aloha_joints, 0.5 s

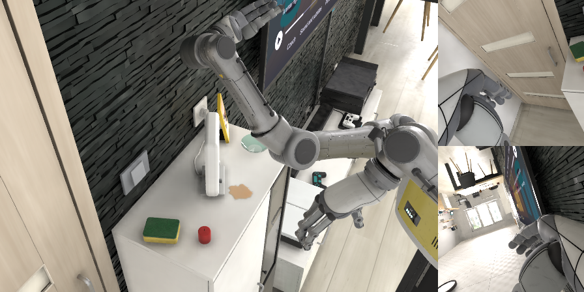R joints 102 11 43 57 10 99 85, 457 -386 547, -89 8 44, -25 -91 -34, 89, tips 10 -1 134, 25 104 135, 6 104 135, -11 104 131. L joints 124 63 -73 97 -83 94 -117, 519 99 309, 0 0 -100, -100 0 0, 104, tips 9 10 133, 25 -112 135, 6 -113 135, -11 -113 131. Torso joints 805. Camera 878 534 987, -21 -72 -66, -96 29 0
[2.167, 1.102, -1.274, 1.697, -1.443, 1.633, -2.048, 1.00, 0.009, 0.010, 0.133, 0.025, -0.112, 0.135, 0.006, -0.113, 0.135, -0.011, -0.113, 0.131, 1.784, 0.193, 0.751, 0.989, 0.178, 1.720, 1.481, 0.86, 0.010, -0.001, 0.134, 0.025, 0.104, 0.135, 0.006, 0.104, 0.135, -0.011, 0.104, 0.131, 0.805]

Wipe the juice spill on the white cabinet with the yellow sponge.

[2.168, 1.102, -1.274, 1.697, -1.442, 1.634, -2.048, 1.00, 0.009, 0.010, 0.133, 0.025, -0.112, 0.135, 0.006, -0.113, 0.135, -0.011, -0.113, 0.131, 1.660, 0.360, 0.444, 0.721, -0.317, 1.820, 1.152, 0.86, 0.010, -0.002, 0.134, 0.025, 0.104, 0.135, 0.006, 0.104, 0.135, -0.011, 0.105, 0.131, 0.805]
